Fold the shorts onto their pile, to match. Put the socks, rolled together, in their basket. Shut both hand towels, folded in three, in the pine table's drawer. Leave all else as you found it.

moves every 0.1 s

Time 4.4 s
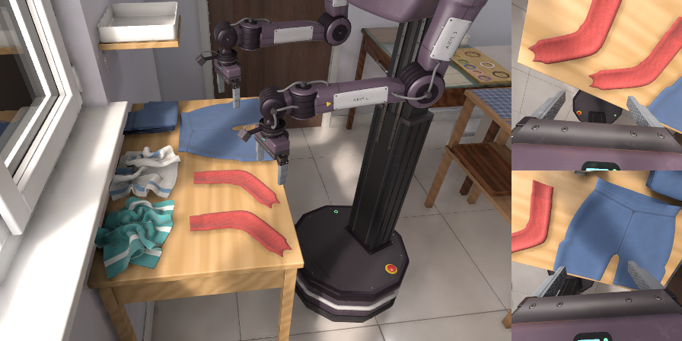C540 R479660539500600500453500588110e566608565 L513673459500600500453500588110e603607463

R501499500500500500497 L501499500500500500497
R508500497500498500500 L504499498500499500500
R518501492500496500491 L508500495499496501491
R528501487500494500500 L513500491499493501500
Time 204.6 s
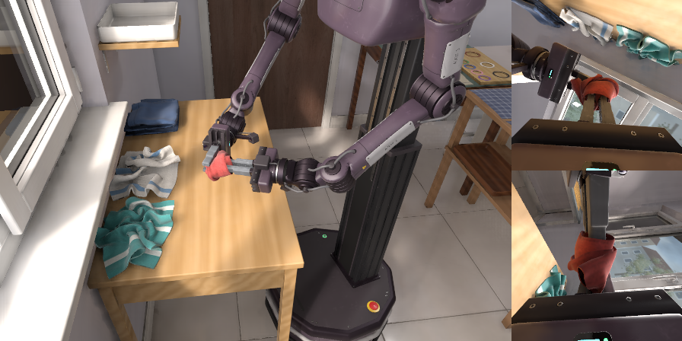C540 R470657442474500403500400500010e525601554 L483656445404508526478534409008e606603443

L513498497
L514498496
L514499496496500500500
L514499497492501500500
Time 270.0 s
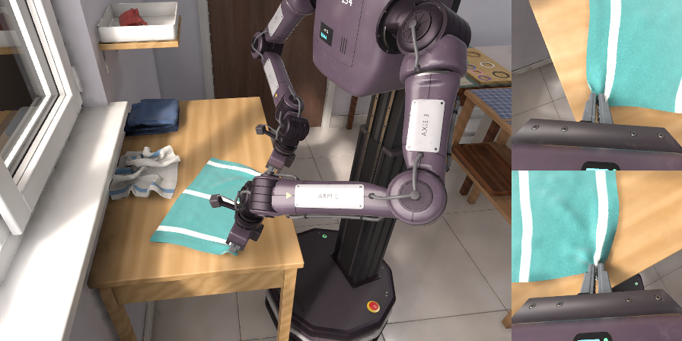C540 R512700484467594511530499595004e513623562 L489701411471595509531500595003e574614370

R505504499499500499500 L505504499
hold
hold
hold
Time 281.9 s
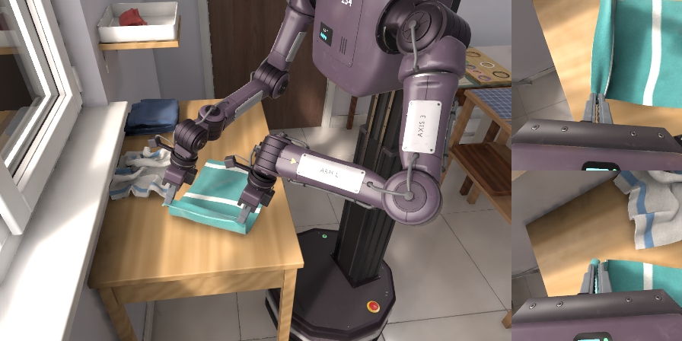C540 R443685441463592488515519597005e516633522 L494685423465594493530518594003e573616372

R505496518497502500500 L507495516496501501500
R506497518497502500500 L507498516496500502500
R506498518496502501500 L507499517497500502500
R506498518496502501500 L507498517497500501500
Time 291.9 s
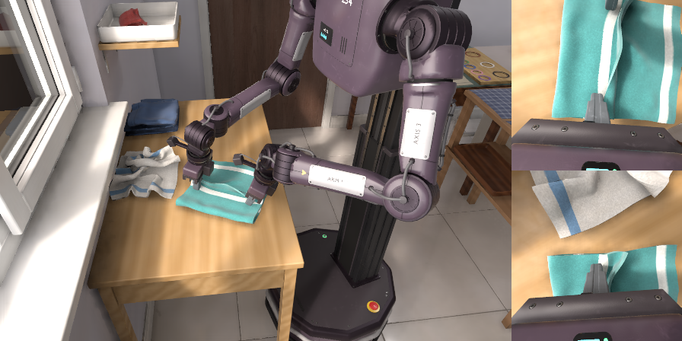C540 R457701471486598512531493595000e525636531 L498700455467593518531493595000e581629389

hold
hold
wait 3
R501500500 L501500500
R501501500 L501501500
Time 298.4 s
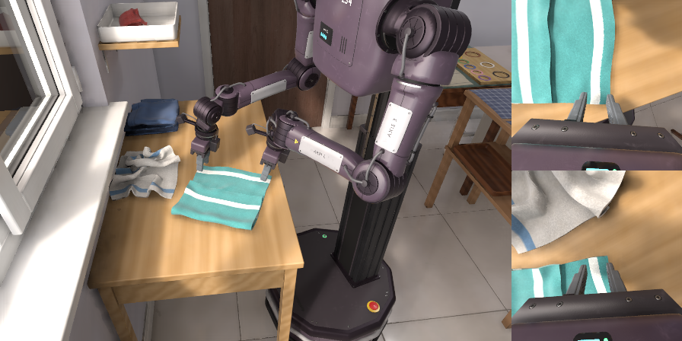C540 R459699496484599505530500595034e542637543 L510698484477597507531500595034e570635406

R500507500 L501507501
R500506500 L501506500
R501504500 L501505499
R501502500
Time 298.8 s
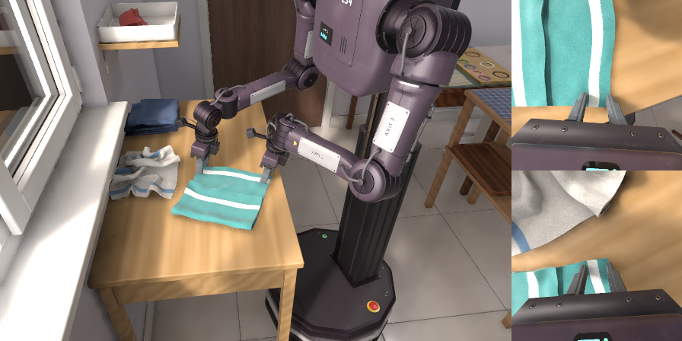C540 R458702496484599505530500595034e541637543 L510701484477597507531500595034e569634406

L501501500
hold
hold
hold
R501500500
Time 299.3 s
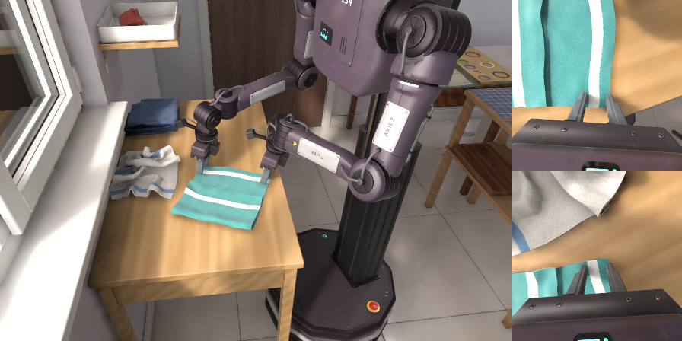C540 R458702496484599505530500595034e541637543 L510702484477597507531500595034e568634406

R501501500 L501501500
R501502500 L501502500
R500502500 L500502500
R500503500 L500502500
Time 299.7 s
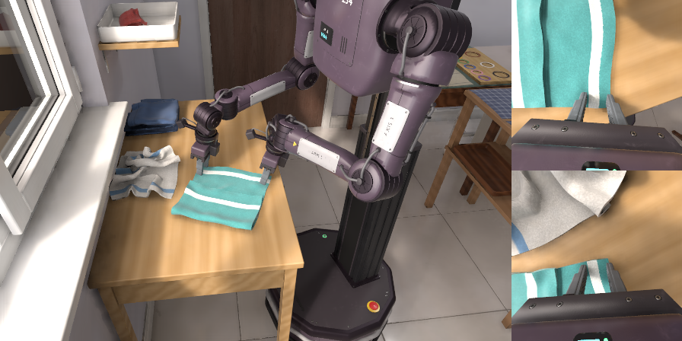C540 R458703496484599505530500595034e541637543 L510702484477597507531500595034e568634406

L500503499
R501502500
hold
R501502500500500500496 L500502499500499500496
R500502499 L500502498
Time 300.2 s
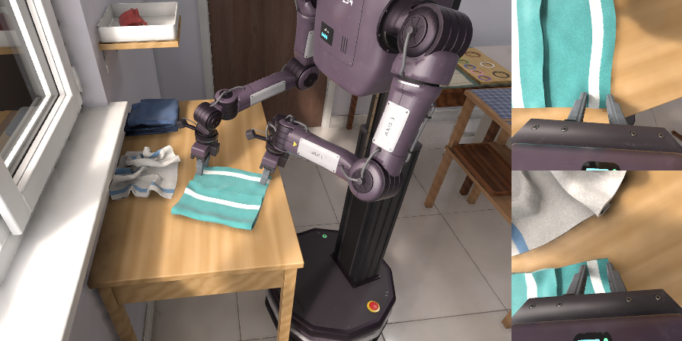C540 R458703496484599505530500595034e541637543 L510702484477597507531500595034e568634406

R500503498500500500490 L500502497500500500490
R500502497 L500502497500500500490
R500502497500500500490 L500503497500500500495
R501502498500500500497 L500503497
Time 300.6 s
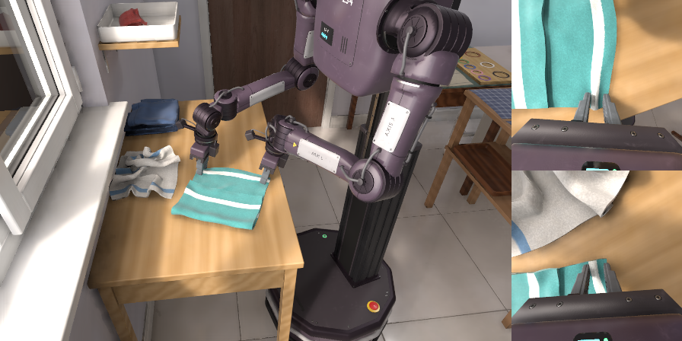C540 R458703495484599505530500595022e540637543 L510703484477597508531500595021e568634406

R501502498500500500493 L500502496499500500496
R500503498 L500502496
R500502498500500500495 L500503496500500500495
R500502497 L500503496
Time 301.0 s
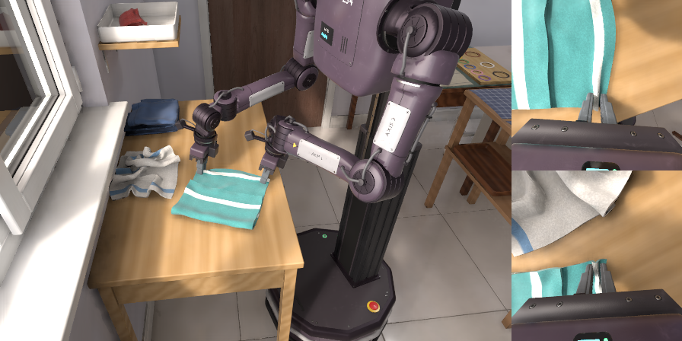C540 R457703494483599505530501595012e540637542 L509703483477597508531500595012e568634405

R500502498500500500497 L500503496500500500497
R500502498 L500503496
R501502498500500500497 L500503496499500500497
R500502497 L500502496
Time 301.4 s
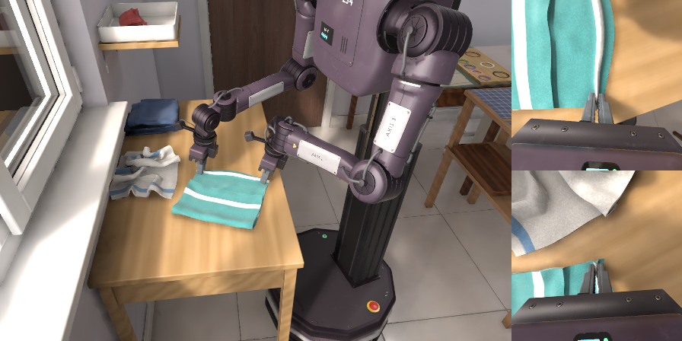C540 R457703493483599505530501595005e539637542 L509702482476597507531500595005e568634405

L500503496
R501502497 L500503496
L500502496
R501503498 L500503496500500499490
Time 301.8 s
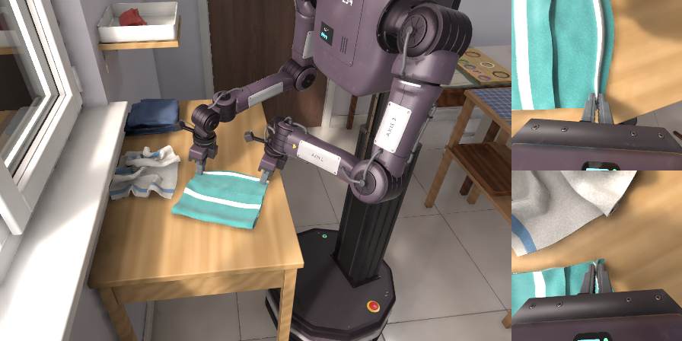C540 R457703493483599505530500595005e539637542 L509702481477597507531500595004e569634404

L501503497
R501502499
hold
hold
R501498499501500500500 L501498498500500500500
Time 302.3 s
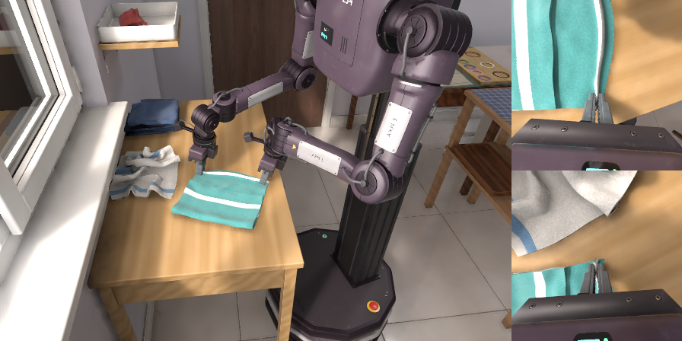C540 R457703492484599505530500595005e538637542 L509703481477597508531500595004e569634405

R501494498 L501493497501500500500
R500489497502500500500 L500487496502499500500
R500485497503501500500 L500483495502499501500
R500484496503501500500 L501483495503500501500
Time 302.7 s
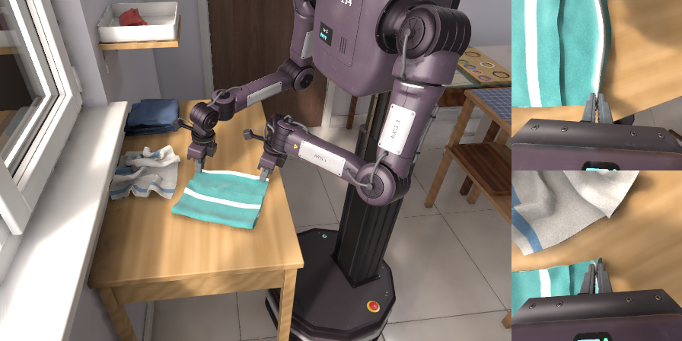C540 R456699491484598508531497595005e537637542 L508698479477597510531498595004e573634404

R500485494503500499500 L500484494503500500500
R499486492503500499500 L499485491503499500500
R498487490503500500500 L498486488503499500500
R498489490503500500500 L498488487502500500500
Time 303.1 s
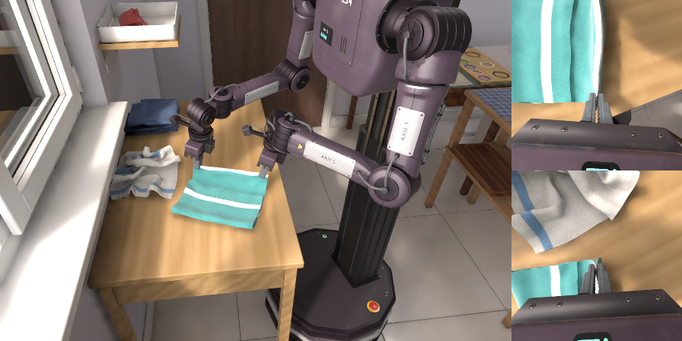C540 R456693488485598512531493595005e533637540 L508691475476596515530493595004e579635404

R498490490502500499500 L498489488502500500500
R499491489502500499500 L497490487503500500500
R497491488503500500500 L497491486503500500500
R497492487503500500500 L497492485503500500500
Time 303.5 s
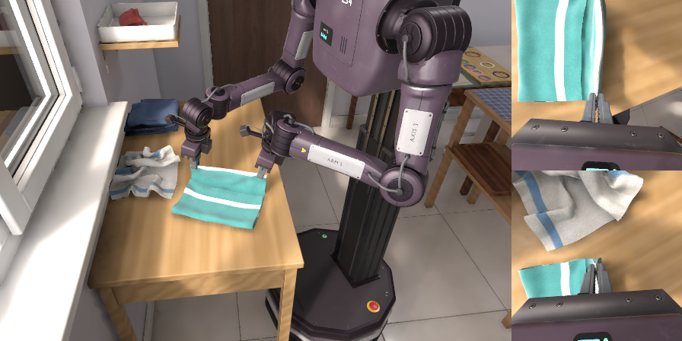C540 R454689483485598516531489594005e528636536 L506686470476595518531489595004e585636407

R497494486502500499500 L496494485503499500500
R497495486502500499500 L496496484503499500500
R497495487503500500500 L496496483502500500500
R497497488503499500500 L497497483502500500500e500501503
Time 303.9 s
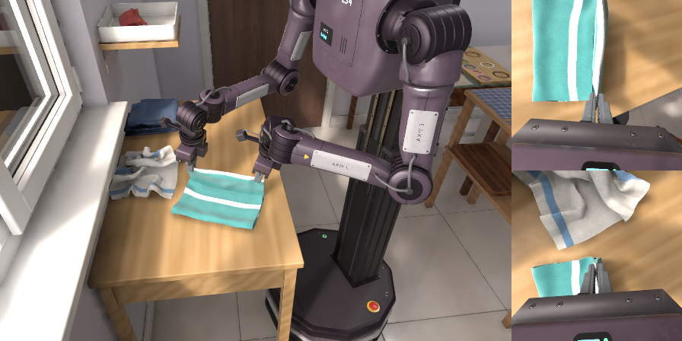C540 R453686477486597520531485594005e523635532 L504684462476595522530486594004e588637410

R497499487502499499500 L497499484503500500500e499500500
R497500487502500499500 L496501484503500500500e499499498
R497501487503500500500 L496502484503499499500e499499496
R498503487503500500500 L496503483503499500500e499499493
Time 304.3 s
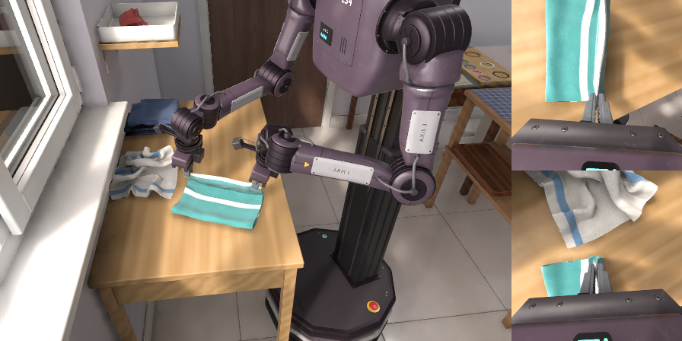C540 R451687471487596524530481593005e517634527 L502684455476594526530481594004e589636409

R498504487502500500500 L496505484503500500500
R498505488502500500500 L497508486504500500500
R498507489503500499500 L497510487504500500500
R498509491503500499500 L498512489503500500500
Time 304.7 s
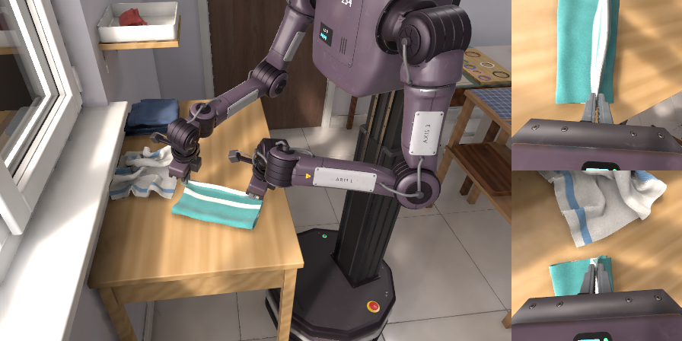C540 R450690466488595528530477592005e513632521 L500688448476592531530477593004e589636405

R499510492502500500500 L498513492502499501500
R499512495 L500515493
R500513497 L501515495501500501500
R500510499 L500512498
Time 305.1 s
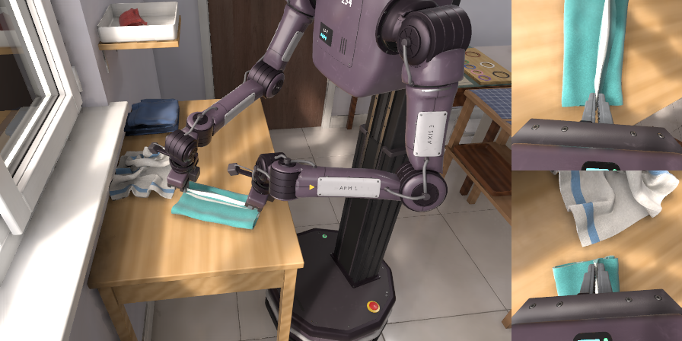C540 R449695463488595530530475592005e511630517 L500695445475591533529475592004e591635402

R500507500 L500509499
hold
R501501501
hold
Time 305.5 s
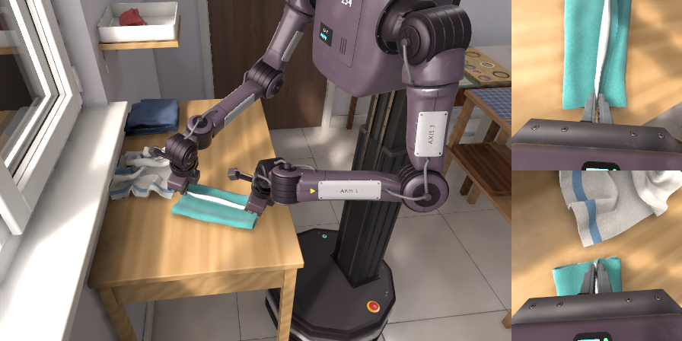C540 R449697463488595530530475592005e510630517 L499697444475591533530475592004e592635402

R501500501501500500500
hold
L500500500
hold
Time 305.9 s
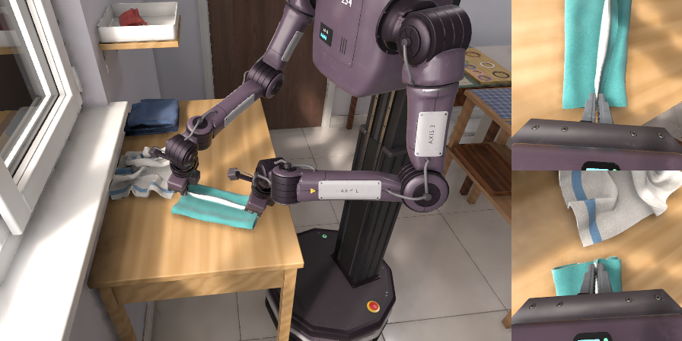C540 R449697463488594531530474592005e510630517 L499697444475591533530475592004e592635402

hold
R500499501 L501499502
hold
R500499501
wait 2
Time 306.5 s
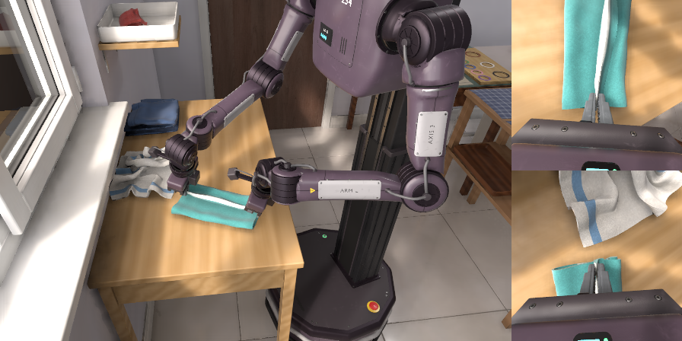C540 R449697463488594531530474592005e510630517 L499697445475591533530475592004e592635402

R501499501
R501498501499500501506 L500500500499500501514
R500498500497500501500 L500499500498500501507
R500497500496500501519 L501497500497500501520
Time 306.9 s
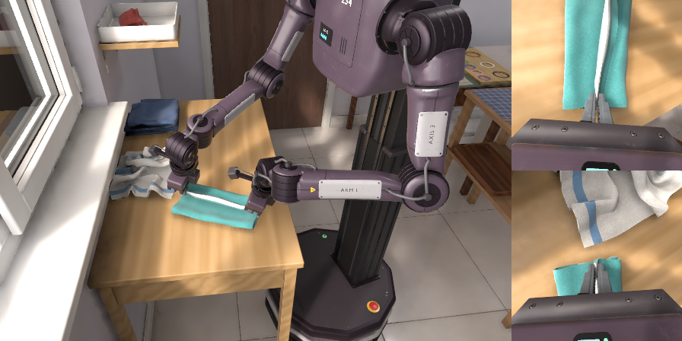C540 R448697463487595528530477593005e511630518 L499697444474592531530477593004e592635402

R501497500496500502500 L500496500496500502500
R501496500495500502535 L500497500495500502536
R501496500494500502500 L500497500494500502500
R500497501494500502528 L500497500493500502540
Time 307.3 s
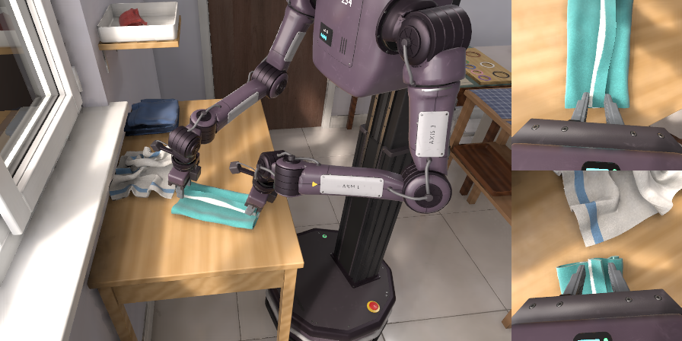C540 R449695462485597520531485594047e514632521 L499696444472593523530486594034e593634400

R501497501494500502500 L500496501493500502529
R501497501493500502515 L500497501494499502529
R501498501493500502500 L501498501494500503500
R501498501494500502511 L502498502494500503511
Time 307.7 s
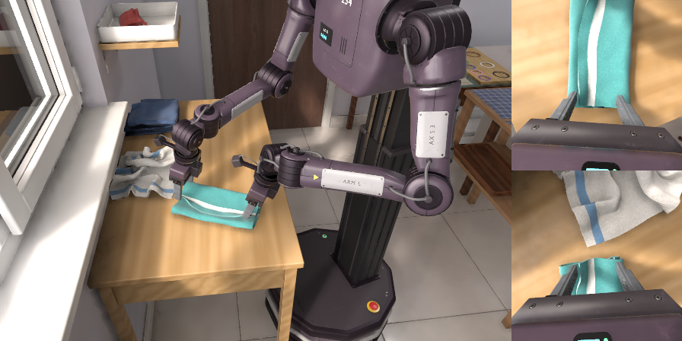C540 R449694463482598510531496595076e518634524 L499695444468594514531496595077e593633397

R501499501495500502500 L502499502495500502500
R500499501497500502500 L501500501497500501500
hold
hold
hold
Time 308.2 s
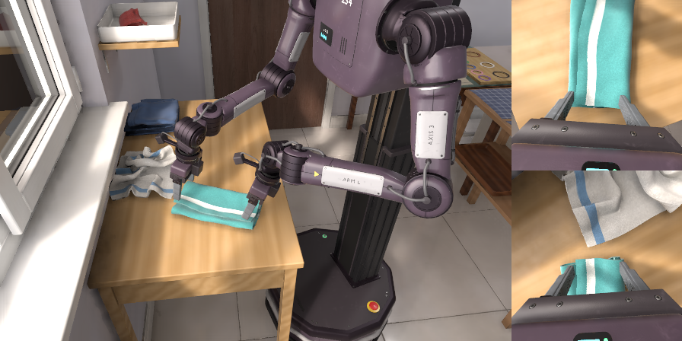C540 R448694463480598507531500595080e520635526 L499695445467594510530500595080e592632395

hold
R501491500500500501503 L499490500499500500503
R501482500500499501495 L496481499499500500494
R501479500500498501500 L492477498500499500500
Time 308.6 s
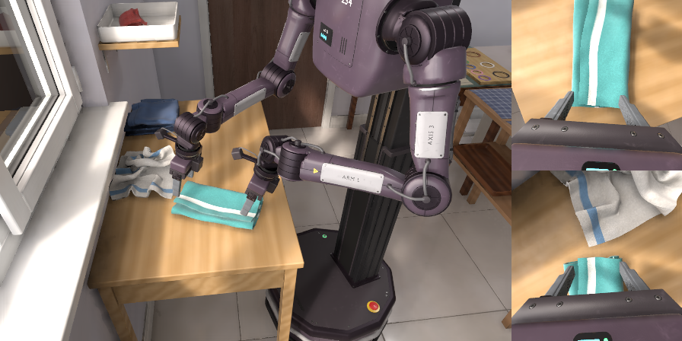C540 R448689463479598506530500595080e520635527 L498689444467594510530501595080e592633397

R500480499501497502491 L488476496500498500489
R499482498501495503500 L486478489500497500500
R497485496500494503497 L483479482500496500481
R497487495501494502500 L480481476500496500500
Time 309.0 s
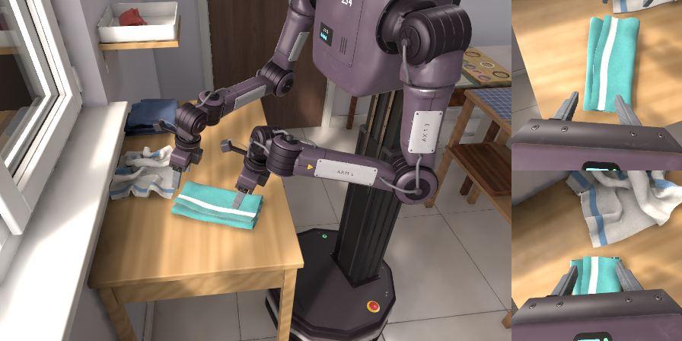C540 R447682461475597505523501597068e520635528 L490679438467594509526500597064e590637410

R496488495501494502496 L479483473500496500495
R495490494500493502500 L478487471500496500500
R496492495500493503496 L477490472499496500496
R497493495500494503500 L477492472499496500500
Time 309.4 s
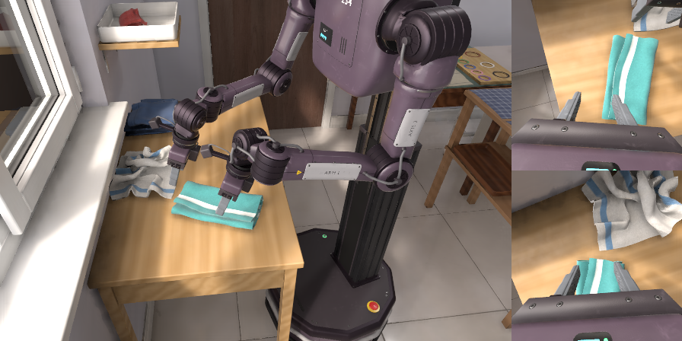C540 R445678459471596503513501599060e518634527 L480675425466594506520500598055e580638422

R497494496501494502497 L478494473500495500495
R497494496501494502500 L477496475500495500500
R498494496500494502496 L476498476499496500495
R498494497500494502500 L476499477499496500500
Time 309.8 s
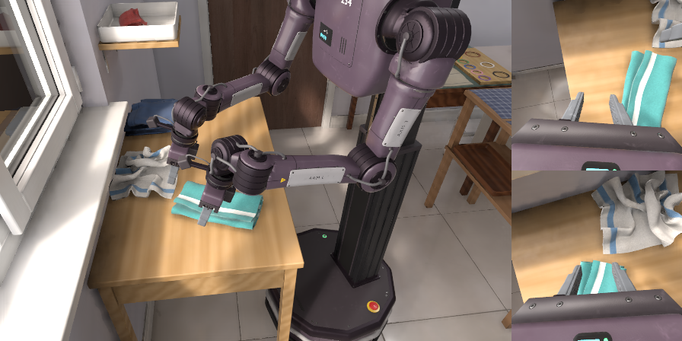C540 R444676457468595501503500600053e516634528 L470674414467594504513500599045e569637420

R498494497500494502496 L475499478500495501496
R498495496499494502500 L474498479500495501500
R498496496499494502497 L474498480500496500495
R498497498500494502500 L473499481500496500500
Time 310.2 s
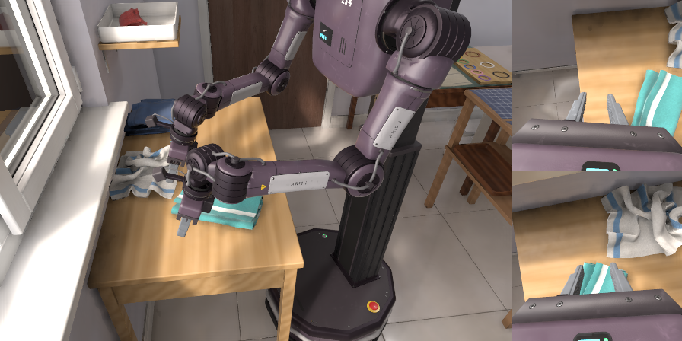C540 R442674455465594497494501600046e516633528 L458674404467594502506500600036e560633412

R498497498500495502500 L472499481499496501500
R498497498500496502500 L478499485499496501500
R499498498500497502500 L485499491
R501499500500498501500 L493498496
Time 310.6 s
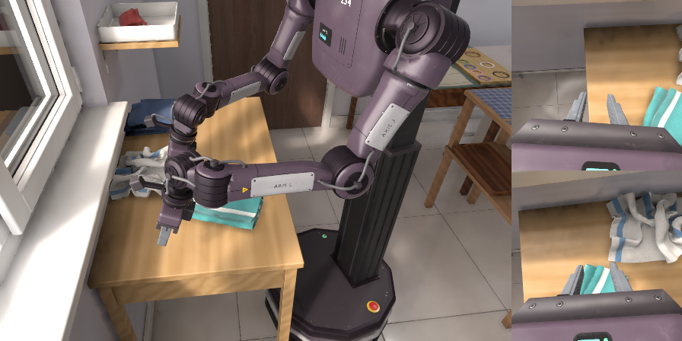C540 R441674454463593495488500599046e515633529 L448674398466594500502500600036e552628406

R501499501500499500503 L499498500500500500503
hold
hold
R501499500500500500495
